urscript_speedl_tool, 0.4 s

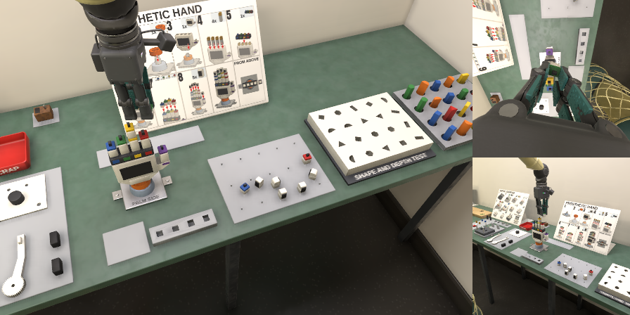R -175 487 507, 1 100 0, 5 0 -100, 18. Base. Camera 751, 2 78 62, 100 -2 0

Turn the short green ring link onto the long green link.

speedl(in_tool([-0.134, 0.030, 0.000, -0.01, 0.01, -0.61]), a=5)
rq_move(232)
set_base([0.000, 0.000, 0.000])
